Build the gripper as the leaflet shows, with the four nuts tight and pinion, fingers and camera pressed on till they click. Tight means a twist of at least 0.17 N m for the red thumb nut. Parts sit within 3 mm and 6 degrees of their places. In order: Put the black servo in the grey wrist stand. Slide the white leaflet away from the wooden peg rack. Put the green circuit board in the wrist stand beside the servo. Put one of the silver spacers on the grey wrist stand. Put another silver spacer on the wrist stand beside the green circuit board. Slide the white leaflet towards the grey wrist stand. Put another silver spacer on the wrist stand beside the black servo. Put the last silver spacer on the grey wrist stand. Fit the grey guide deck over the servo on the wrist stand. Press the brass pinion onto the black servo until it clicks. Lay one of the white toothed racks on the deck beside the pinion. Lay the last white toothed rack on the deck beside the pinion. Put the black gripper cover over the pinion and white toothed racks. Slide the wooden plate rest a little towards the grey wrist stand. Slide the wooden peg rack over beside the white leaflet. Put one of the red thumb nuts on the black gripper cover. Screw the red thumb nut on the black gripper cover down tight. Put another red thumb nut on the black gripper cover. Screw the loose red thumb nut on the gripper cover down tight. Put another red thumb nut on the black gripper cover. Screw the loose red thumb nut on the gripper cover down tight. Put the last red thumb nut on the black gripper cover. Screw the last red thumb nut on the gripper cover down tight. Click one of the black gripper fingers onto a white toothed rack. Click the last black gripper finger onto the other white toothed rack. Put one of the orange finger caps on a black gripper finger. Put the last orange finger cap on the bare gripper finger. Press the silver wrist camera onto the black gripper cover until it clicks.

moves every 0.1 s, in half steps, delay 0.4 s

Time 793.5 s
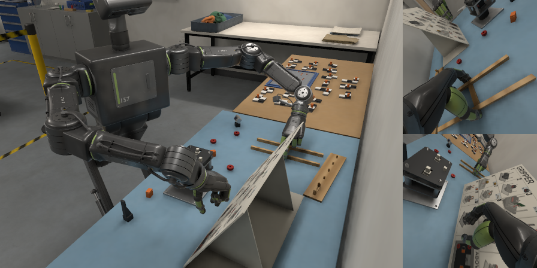C530 R499644397501600500572499569031t515524625i524570625m506569625r490540566l479539559e413590403 L578666500500600499547500588082t515501624i524404625m506404625r490457556l478458551e543591569

L497482501r500500504l500500503
L498464499500498500500r500500502l500500502
L507452498500490500500r500500502l500500502
L516452495500480500500t500493500i500505500m500506500r500501503
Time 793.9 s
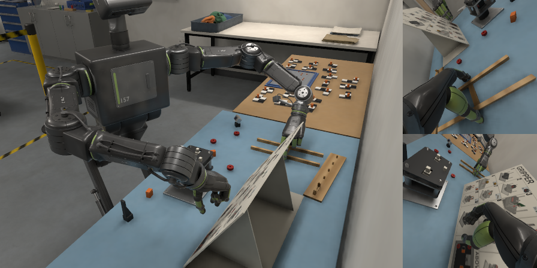C530 R499644397501600500572499569031t515524625i524570625m506569625r490540566l479539559e413590403 L578666500500600499547500588096t515509624i524398625m506397625r490459561l479460556e543591569

L532460493500466500500t500488500i500511500m500512500
L545472491500452500500t500489500i500511500
L552484489501444498500t500496501i500501500m500502500r500501500
L554490488501442498500t500498500i500502500m500502500
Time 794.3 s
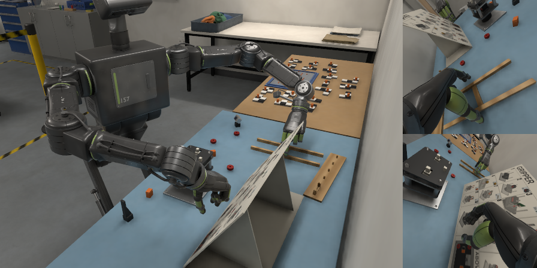C530 R499644397501600500572499569031t515524625i524570625m506569625r490540566l479539559e413590403 L579659499500600499542501591096t515509624i524398626m506397625r490459564l479460559e542589571

Re504502501 L559494487500440500500e505490485
L564498484500440500500m500503500
L564500484501440498500
L561504486501440498500
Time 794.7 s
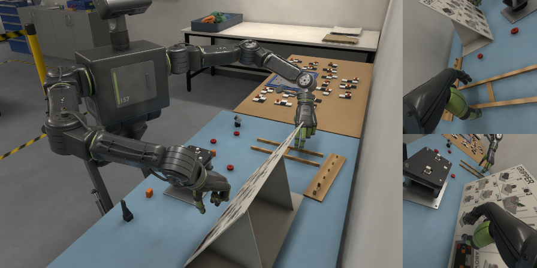C530 R499644397501600500572499569031t515524625i524570625m506569625r490540566l479539559e413590403 L589654497500600500506500600076t515498625i524407626m506407625r490460566l479460559e542588572

L557504486499442497500
L552504489501444498500
L543506490501452498500e510488455
L537506491501460498500e509496457
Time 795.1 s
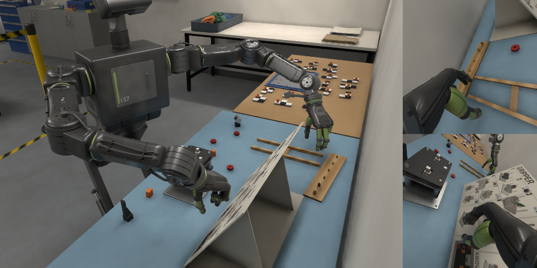C530 R499644397501600500572499569031t515524625i524570625m506569625r490540566l479539559e413591403 L604654494500600500461500592072t515496624i524410626m506409625r490460566l479460559e544586566

L532506493501470498500e505504464
L527506494501478498500e507512464
L522504496501486498500e506510466
L514504496501492498500
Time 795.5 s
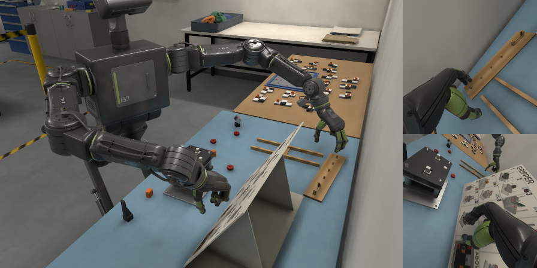C530 R499644397501600500572499569031t515524625i524570625m506569625r490540566l479539559e413591403 L615656492500600500429500570071t515496624i524410626m506410625r490460566l479460559e546584558

L509502499
L503498499500498500500
L500496500
hold
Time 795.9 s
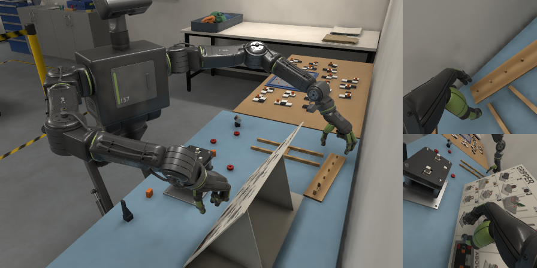C530 R499644397501600500572499569031t515524625i524570625m506569625r490540566l479539559e413591403 L622658491500600500419500559071t515496624i524410626m506410625r490460566l479460559e547586552

hold
hold
hold
hold
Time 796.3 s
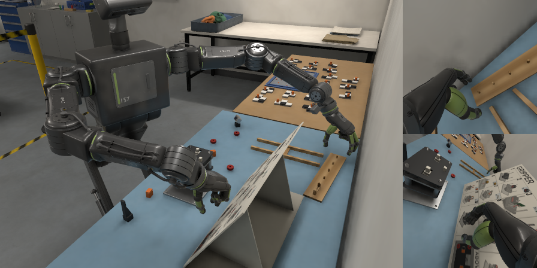C530 R499644397501600500572499569031t515524625i524570625m506569625r490540566l479539559e413591403 L623658491500600500418500558071t515496624i524410626m506410625r490460566l479460559e547586551

hold
L496506499
L497516497
L499524496
L500526494
L499524496
L497518497
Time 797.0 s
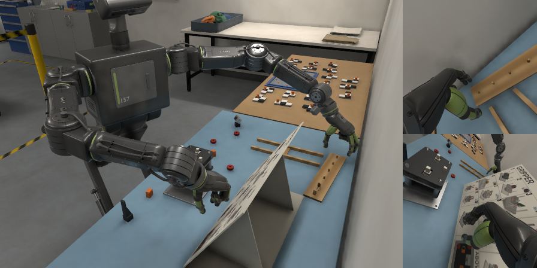C530 R499644397501600500572499569031t515524625i524570625m506569625r490540566l479539559e413591403 L623660490500600500419500558071t515496624i524410626m506410625r490460566l479460559e547588550

L496508499
hold
hold
hold
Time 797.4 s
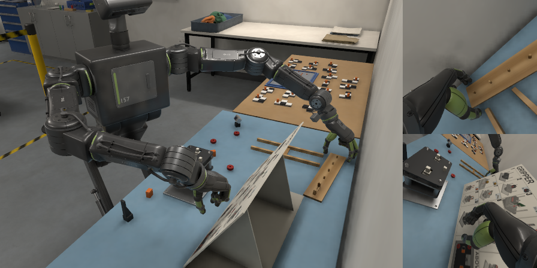C530 R499644397501600500572499569031t515524625i524570625m506569625r490540566l479539559e413591403 L623666489500600500419500558071t515496624i524410626m506410625r490460566l479460559e547591547

hold
L496496501t500495500i500504500m500505500
hold
Lt500495500m500505500
Lt500496500i500504500m500505500
Lt500496500i500504500m500505500
Lt500496500i500504500m500505500
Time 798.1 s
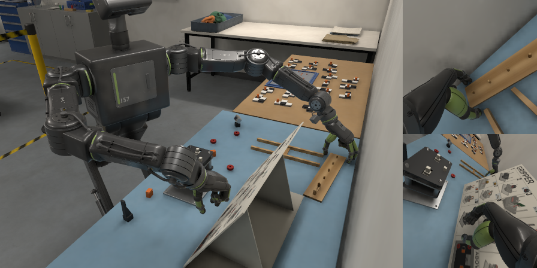C530 R499644397501600500572499569031t515524625i524570625m506569625r490540566l479539559e413591403 L623666489501600500419501558067t515494624i524412626m506412625r490460566l479460559e547591547

Lt500501500i500504500m501500500
Li500505500m500499500
Lt500499500i500500499m500501500
Lt501489499i500503499m500505499r500499499l500500499
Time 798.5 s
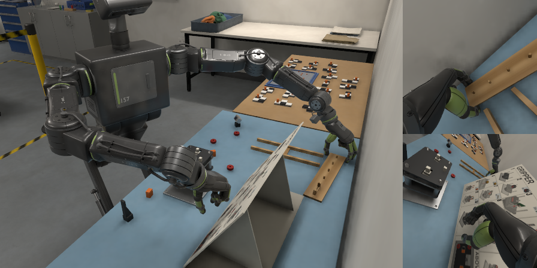C530 R499644397501600500572499569031t515524625i524570625m506569625r490540566l479539559e413591403 L623666489501600500419501558058t515490624i524416626m506417625r490460566l479460559e547591547

Lt501479498i499506500m500509499r500500497l500500497
Lt501475497i499511500m500511498
Li499511499r500500497l501499497
L498496499t501476496i499513498m499513497r500500497l501499498
Lr500500497l501499498
Lr500500497l500500498
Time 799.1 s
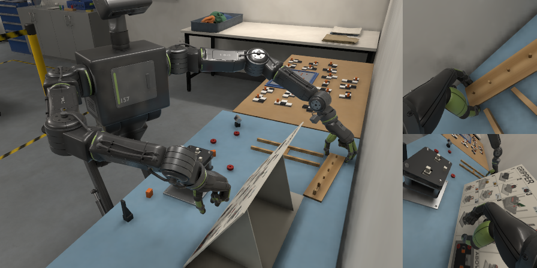C530 R499644397501600500572499569031t515524625i524570625m506569625r490540566l479539559e413591403 L623666489500600500419500558055t515488624i524418625m507418625r490460564l478460557e547591547

Lt502476496r500500497l500500498
hold
L497496501501496498500r500499498l500499498
L498496499501490498500
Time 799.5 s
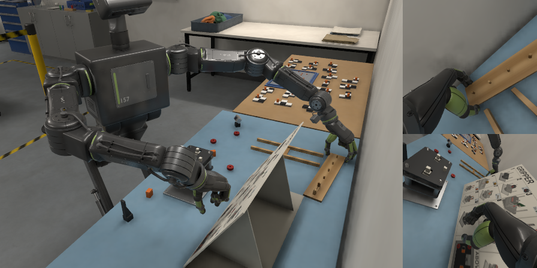C530 R499644397501600500572499569031t515524625i524570625m506569625r490540566l479539559e413591403 L624666489500600500419500558054t515488624i523419625m506418625r490460561l479459555e547591546

L498496499498486499500
L499496497498486499500r499499499l500499499
L499498497500486500500
L498502499500488500500t503476496i499512499m500513498l500500499
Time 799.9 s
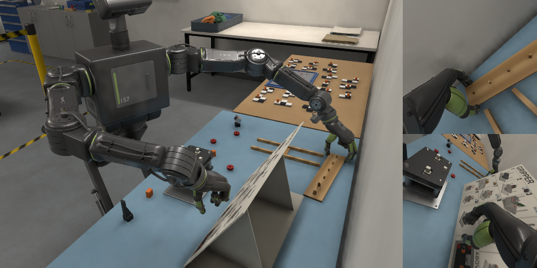C530 R499644397501600500572499569031t515524625i524570625m506569625r490540566l479539559e413591403 L624666489501600500417500556054t515488624i523419625m506419625r490460558l479459552e547591546

Lt504478496i499512499m500513498r500499499
L497504501i499511499
Lr500498499
hold
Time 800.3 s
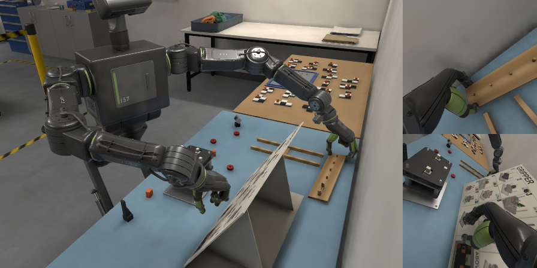C530 R499644397501600500572499569031t515524625i524570625m506569625r490540566l479539559e413591403 L624665488501600500412501547046t513483624i523422625m506421624r490459557l478458551e547589545

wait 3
Lt506477495
hold
hold
L496496501
L497488503500498500500
L507484519501488498500
L516484535501480498500
